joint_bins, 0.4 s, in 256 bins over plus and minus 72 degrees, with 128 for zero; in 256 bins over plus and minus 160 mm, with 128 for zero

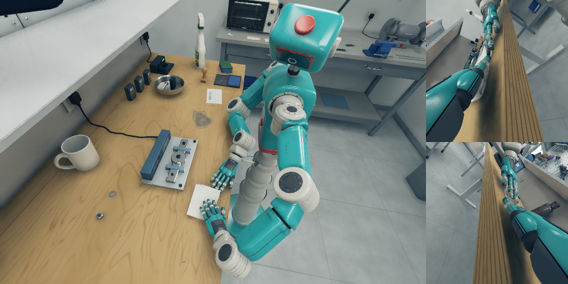R joints 48 -18 -92 91 10 -58 45, 180 255 952, 13 29 -95, 37 87 31, 19, tips 37 69 49, 18 94 64, 3 101 67, -12 97 63, -27 81 56. L joints 90 96 -124 60 165 -82 -132, 197 404 958, 23 -22 -95, -36 88 -29, 19, tips 37 -69 49, 18 -95 64, 3 -101 67, -12 -97 63, -26 -81 56. Torso joints 428. Camera 201 623 1550, 7 -68 -73, -98 -17 6

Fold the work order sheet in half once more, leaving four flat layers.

130 132 130 137 130 123 128 10 128 128 128 128 128 128 127 127 128 128 128 128 128 128 128 161 128 98 126 125 128 128 75 128 128 128 128 128 127 128 128 128 128 128 128 128 128 128 128
